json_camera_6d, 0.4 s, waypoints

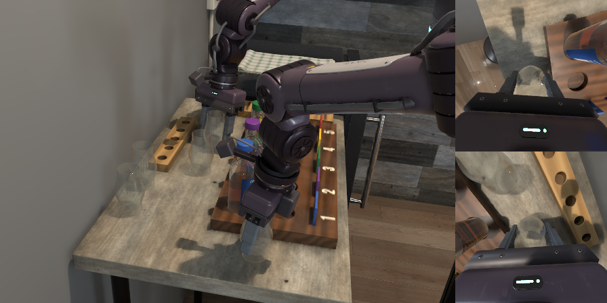R -30 -39 1120, -15 92 36, -78 -33 53, 56. L 47 143 796, -19 81 55, 48 -41 78, 56. Base. Camera 1414, 4 -87 -49
{"right": {"position": [-0.030, -0.039, 1.120], "rotation": [-0.603, 0.204, -0.771, -0.784, -0.331, 0.526], "gripper": 0.056}, "left": {"position": [0.047, 0.143, 0.796], "rotation": [-0.858, -0.412, 0.306, 0.475, -0.412, 0.778], "gripper": 0.056}, "base": [0.000, 0.000, 0.000]}

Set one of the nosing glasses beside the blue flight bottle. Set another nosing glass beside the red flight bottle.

{"right": {"position": [-0.030, -0.051, 1.113], "rotation": [-0.604, 0.204, -0.771, -0.784, -0.330, 0.526], "gripper": 0.053}, "left": {"position": [0.047, 0.143, 0.797], "rotation": [-0.855, -0.417, 0.308, 0.480, -0.414, 0.773], "gripper": 0.053}, "base": [-0.001, 0.000, 0.000]}
